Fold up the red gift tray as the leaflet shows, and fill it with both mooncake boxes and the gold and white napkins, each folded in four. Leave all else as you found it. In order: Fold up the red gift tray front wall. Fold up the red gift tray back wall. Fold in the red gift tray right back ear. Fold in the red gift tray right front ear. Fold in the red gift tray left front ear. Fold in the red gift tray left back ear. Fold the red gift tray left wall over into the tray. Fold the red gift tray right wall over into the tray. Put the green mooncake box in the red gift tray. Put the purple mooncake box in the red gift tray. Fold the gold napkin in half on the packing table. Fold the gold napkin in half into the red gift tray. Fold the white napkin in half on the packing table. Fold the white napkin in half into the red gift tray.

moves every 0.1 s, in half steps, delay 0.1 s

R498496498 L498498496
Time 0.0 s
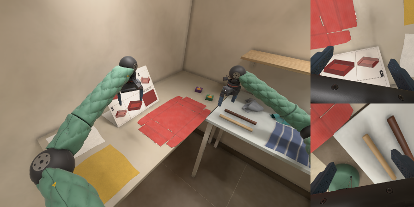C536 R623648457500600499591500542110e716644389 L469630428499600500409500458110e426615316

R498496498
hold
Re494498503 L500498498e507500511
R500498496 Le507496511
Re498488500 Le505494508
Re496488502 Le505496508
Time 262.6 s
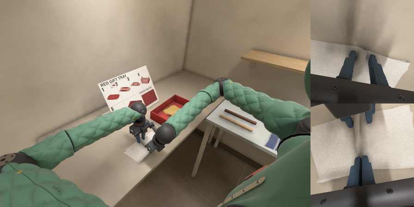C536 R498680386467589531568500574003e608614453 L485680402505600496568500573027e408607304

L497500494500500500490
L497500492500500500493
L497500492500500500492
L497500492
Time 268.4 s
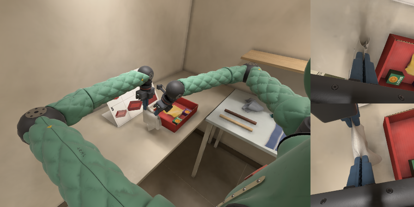C536 R506644419462589524564506577003e642591456 L490645432500600491565506576002e422586330

hold
hold
hold
R500496496 L500496496498500500500
R503488492496498498500 L503496492495498494500
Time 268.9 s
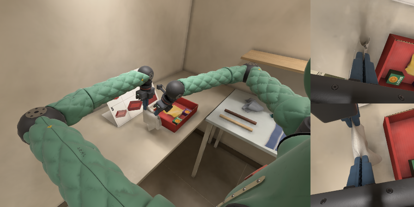C536 R506644419462589524564506577003e642591456 L490645432500600491565506576002e422586330

R505480490495498494500 L505496488489498487500
R505474488493498491500 L507496485487498483500
R503474486493500491500 L509496485485498483500
R505476486493500491500 L511496485485498483500
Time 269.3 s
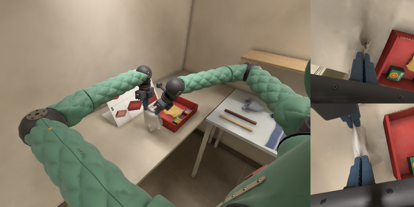C536 R507641418465591521563507577003e641589456 L491644430508599485564506576002e422588330

R505476488493500489500 L513496485485500483500
R505474488493498489500 L513496483485500483500
R505474486493498491500 L514496481485498483500
R507476487493500491500 L514494481485498483500
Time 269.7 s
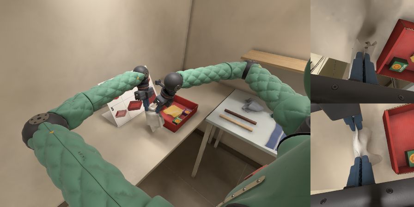C536 R508637416471594516563507577003e639586456 L494644428520595475565507576002e422592330

R507474487493500491500 L514494479487498483500
R505474488493500491500 L516492479487498483500
R505474488493500491500 L514494479487498485528
L509494487491500489500
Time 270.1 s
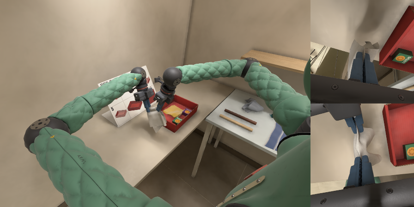C536 R509632414476597511564507577003e637584456 L497643424531589467564506576002e422597329

L504496494496500496500
hold
R500496496
hold
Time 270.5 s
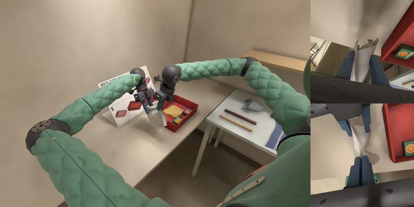C536 R509631413479597509564507577003e637583456 L498643423535586463564506576030e422598330

hold
hold
hold
hold
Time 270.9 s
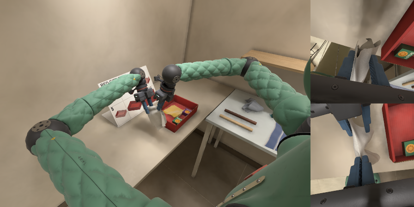C536 R509630413479597509564507577003e637583456 L498643423535586463564506576030e422598329

R498498498
hold
hold
R498496496
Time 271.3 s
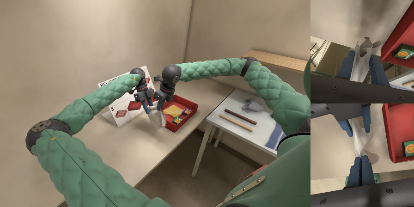C536 R509631413479597509564507577003e637583456 L498643423535586463564506576030e422598329

hold
hold
hold
L498494498
L492480503
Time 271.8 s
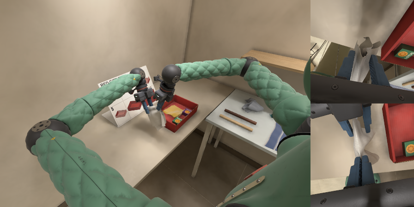C536 R509631413479597509564507577003e637583456 L498643423535586463564506576030e422598329

L487466509500500500470
L489470507
L496486502
hold
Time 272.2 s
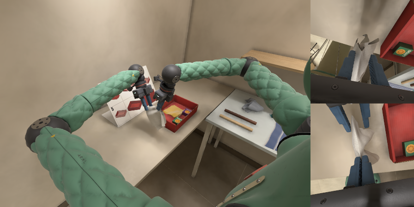C536 R509630413479597509564507577003e637583456 L496638425535586463564506576018e422596330

hold
hold
L500498496500500498500
R500498496498498496500 L502504494495500494500
